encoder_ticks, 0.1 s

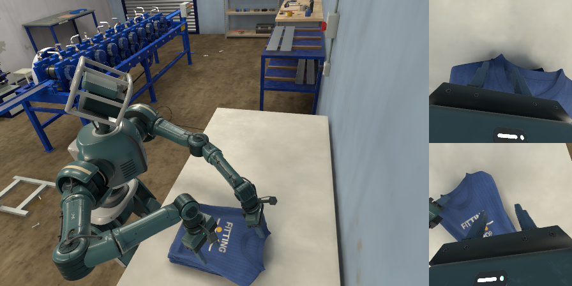R joints 104 55 -100 104 -93 80 -110, 507 -260 1014, 26 0 -97, -34 -94 -9, 60. L joints 83 -11 -98 30 77 -66 -134, 650 -34 882, 34 1 -94, 0 -100 -1, 49. Torso joints 395. Base. Camera 718 -745 1817, -26 77 -58, 96 27 -7
3234,2671,910,3229,991,2957,797,60,2987,1917,928,2394,2928,1296,528,49,395,0,0,2048

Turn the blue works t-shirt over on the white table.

3234,2671,910,3229,991,2957,797,60,2983,1915,927,2389,2926,1299,527,49,395,0,0,2048
